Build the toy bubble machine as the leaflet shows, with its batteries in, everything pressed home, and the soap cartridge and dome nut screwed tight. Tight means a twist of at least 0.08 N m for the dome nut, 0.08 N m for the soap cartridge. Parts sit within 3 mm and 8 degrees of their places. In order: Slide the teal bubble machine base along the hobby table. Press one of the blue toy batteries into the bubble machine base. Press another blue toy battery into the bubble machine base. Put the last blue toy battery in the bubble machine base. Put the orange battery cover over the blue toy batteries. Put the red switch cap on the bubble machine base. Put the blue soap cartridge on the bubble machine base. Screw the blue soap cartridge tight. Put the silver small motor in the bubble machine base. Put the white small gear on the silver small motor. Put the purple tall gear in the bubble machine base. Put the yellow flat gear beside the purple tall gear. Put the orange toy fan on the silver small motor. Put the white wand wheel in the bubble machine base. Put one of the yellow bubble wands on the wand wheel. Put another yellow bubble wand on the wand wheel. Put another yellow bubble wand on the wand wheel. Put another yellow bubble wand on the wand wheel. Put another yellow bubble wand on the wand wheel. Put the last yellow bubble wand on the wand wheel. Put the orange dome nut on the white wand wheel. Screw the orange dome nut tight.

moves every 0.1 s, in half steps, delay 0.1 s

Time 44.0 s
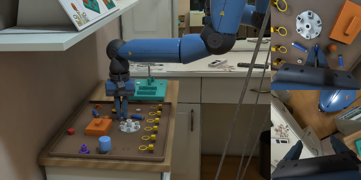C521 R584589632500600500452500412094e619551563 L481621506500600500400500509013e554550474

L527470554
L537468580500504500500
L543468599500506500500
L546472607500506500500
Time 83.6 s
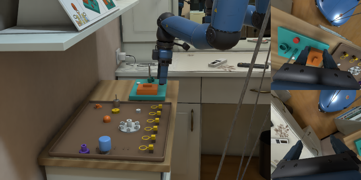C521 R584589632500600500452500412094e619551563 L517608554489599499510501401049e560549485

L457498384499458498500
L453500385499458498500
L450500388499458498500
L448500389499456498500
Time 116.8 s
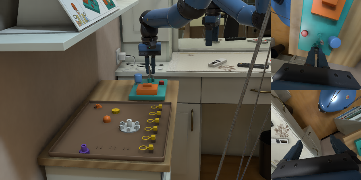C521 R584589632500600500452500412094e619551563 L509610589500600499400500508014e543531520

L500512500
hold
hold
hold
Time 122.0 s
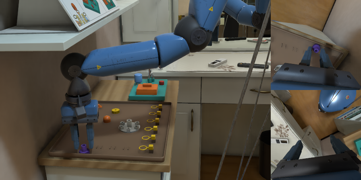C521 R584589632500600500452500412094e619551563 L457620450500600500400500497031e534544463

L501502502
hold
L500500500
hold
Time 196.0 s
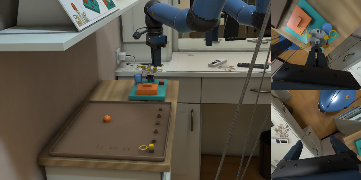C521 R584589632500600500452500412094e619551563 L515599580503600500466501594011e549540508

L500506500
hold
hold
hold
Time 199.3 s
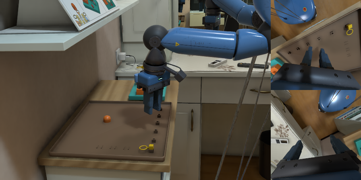C521 R584589632500600500452500412094e619551563 L506608479492599509431501428027e590549465

hold
hold
L499500498
hold
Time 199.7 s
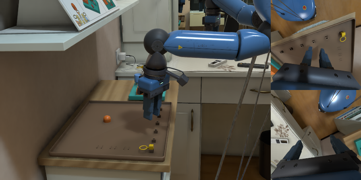C521 R584589632500600500452500412094e619551563 L505609475491599508437500423027e591548468

B500500501
L500500500 B498500511
B495500528
B493500542
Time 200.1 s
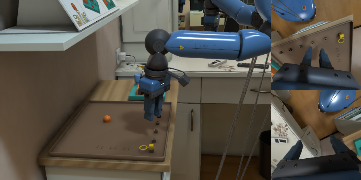C521 R582589631500600500455500411094e619551563 L507609472491599507439500421027e592548467

B492500544
B493500536
B496500519
hold
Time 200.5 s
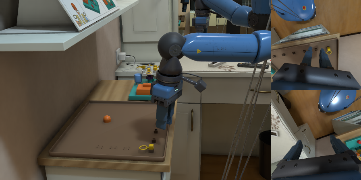C521 R570589625500600500465500406094e615551562 L514609458490599507448500415027e599548464

hold
hold
hold
hold
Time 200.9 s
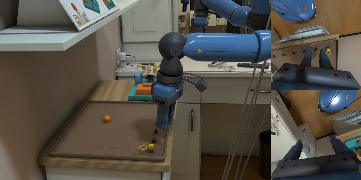C521 R570589626500600500465500406094e614551562 L514609459490599506448500414027e600548464

hold
hold
hold
hold
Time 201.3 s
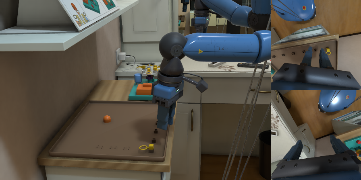C521 R570589625500600500465500406094e614551562 L514609458490599506448500414027e600548463

L495494497500496500500
L489490488500490500500
L475496476500480502500
L463506469500468502500
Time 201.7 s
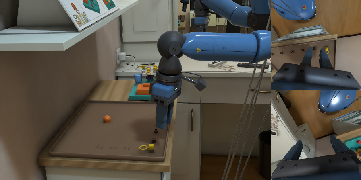C521 R570589625500600500465500406094e614551562 L512608457489599506453500412027e599549464

L456518464500458502500
L455530466500458502500
L469530476500470500500
L485524487500484500500
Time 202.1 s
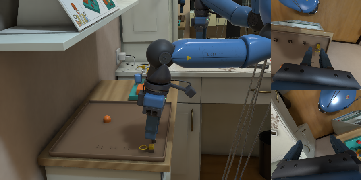C521 R570589625500600500465500406094e614551562 L503613449487599503482500402027e589550463

L495512495
hold
L502500500
hold
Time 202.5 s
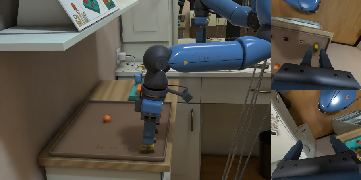C521 R570589625500600500465500406094e614551562 L502615448486599502485500401027e588551463

L500500500
hold
hold
hold
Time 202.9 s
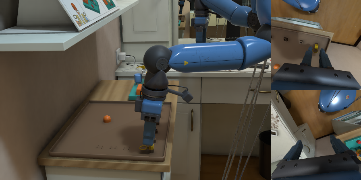C521 R570589625500600500465500406094e614551562 L502615448487599502484500401027e588551463

hold
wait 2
L502500498
hold
hold
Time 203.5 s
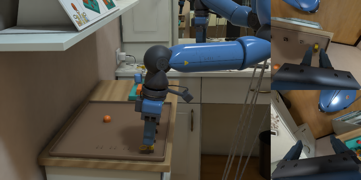C521 R570589625500600500465500406094e614551562 L502615448487599502484500401027e588551463

hold
L500508500
L502518500
L502522500
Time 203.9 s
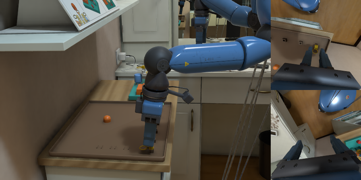C521 R570589625500600500465500406094e614551562 L502617448486599502484500401027e588551463

L502520498500498500473
L500510498
hold
hold
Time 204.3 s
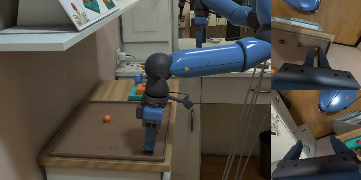C521 R570589625500600500465500406094e614551562 L503620448486599502485500401012e588551463

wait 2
L502498500
L502486502
L503474506
L502472520500498500500
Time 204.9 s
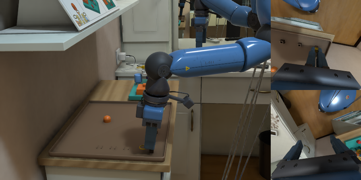C521 R570589625500600500465500406094e614551562 L503618448486599502485500401011e588550463

L498476539500496500500
L496476564500494500500
L495472589500490502500
L495472607502488502500
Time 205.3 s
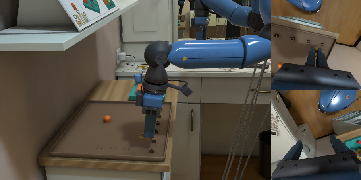C521 R570589625500600500465500406094e615551562 L502612459486599501489499401011e591550461

L494472615502488500500
L495470617502486500500
L493468618502484502500
L490470614502484502500
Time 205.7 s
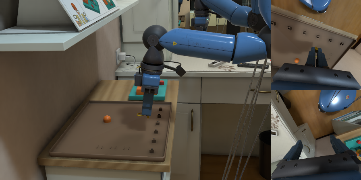C521 R570589625500600500465500406094e614551562 L501606481485599499498499400011e587551458

L488472614502486500500
L490472616502486500500
L491472618502484500500
L491472620502484500500
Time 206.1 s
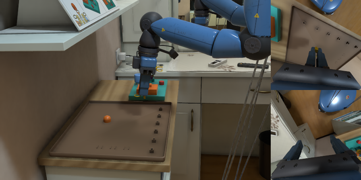C521 R570589625500600500465500406094e614551562 L499600506484599498510499400011e575551463

L491472620502484500500
L495478621500484502500
L500484622500486502500
L502488624502486500500
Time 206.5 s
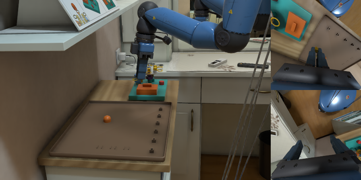C521 R570589625500600500465500406094e614551562 L497595532484599496522499402011e562548477

L502490622502486500500
L504494613500488500500
L506500605500490502500
L504502585502492502500
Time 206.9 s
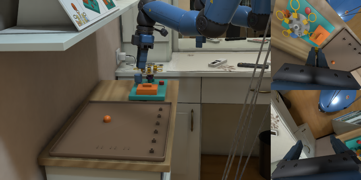C521 R570589625500600500465500406094e615551562 L498593558484599494532499405011e553540496

L502504561502494500500
L503510534502496500500
L501514516
L501510506
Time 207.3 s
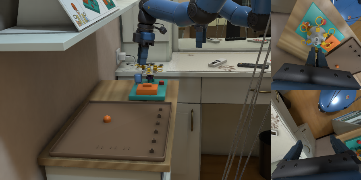C521 R570589625500600500465500406094e615551562 L499595573484598493537500407011e549533508

hold
hold
hold
hold
hold
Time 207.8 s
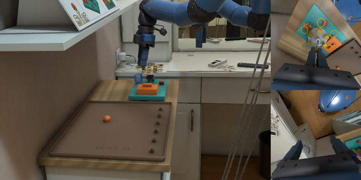C521 R570589625500600500465500406094e614551562 L499596573484598494537500407011e549533508

hold
L500504498500492500500
L501508496502488500500
L501510496502492500500
L502512498
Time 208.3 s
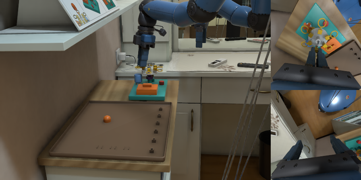C521 R570589625500600500465500406094e614551562 L499597573484599494542501409011e549533508

L502512500
L500512500
L498516498
L498512500
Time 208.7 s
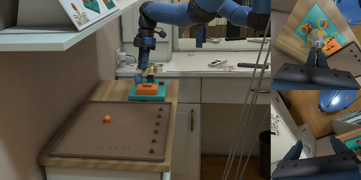C521 R570589625500600500465500406094e615551562 L500600573484599493542501409011e549533508

L500508500
L500508498
hold
hold
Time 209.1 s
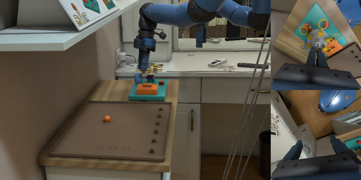C521 R570589625500600500465500406094e615551562 L500600573484599494542501409011e549532509

L498504500498506500500
L496500501498512500514
L496500501500510500504
hold
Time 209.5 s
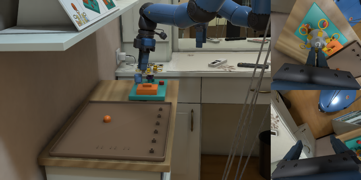C521 R570589625500600500465500406094e615551562 L499600573484599494537500407011e549532509

hold
L500498500
L502488498
L503478493500498500526
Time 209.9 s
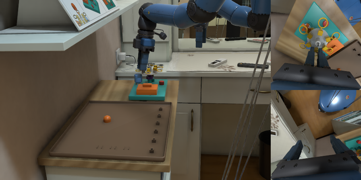C521 R570589625500600500465500406094e614551562 L499600573484599494537501407015e549533508

L505478475500488498500
L505486452499478496500
L503496420501464496500
L500504394503452495500
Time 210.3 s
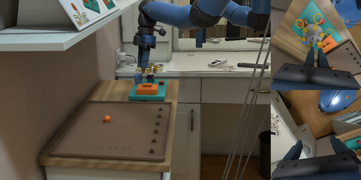C521 R570589625500600500465500406094e614551562 L500596566487599493548500412024e550536504

L491516382503444495500
L479528382503440495500
L466540388505440495500
L457546394506440497500
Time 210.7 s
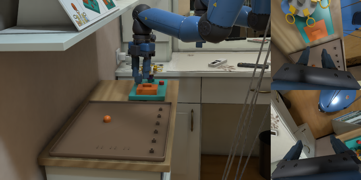C521 R570589625500600500465500406094e614551562 L497600540494599492580500440041e554544488

L446546401506440497500
L436544404506442497500
L427540408506444499500
L424534413506446501500
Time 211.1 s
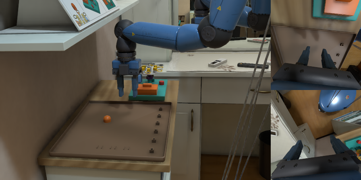C521 R570589625500600500465500406094e614551562 L484610518500600495598500481041e552546478

L430526422504450501500
L440520434504460501500
L458514453502472502500
L474512472500484502500
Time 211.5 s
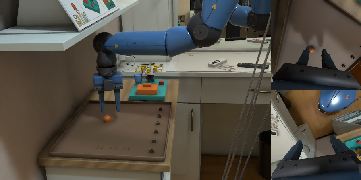C521 R570589625500600500465500406094e614551562 L469616501501600500598499517041e543543474

L487506488500492502500
hold
hold
hold
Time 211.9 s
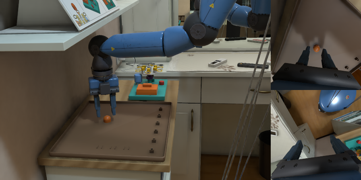C521 R570589625500600500465500406094e614551562 L468617500500600500598500521041e541543474

hold
L502512502
L504522501
L505524503
L503522504500500500460
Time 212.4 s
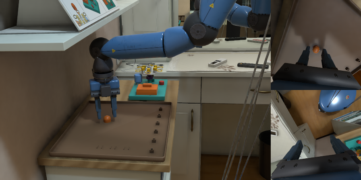C521 R570589625500600500465500406094e614551562 L468620500500600500598500521041e541543474

L502514502
hold
hold
hold
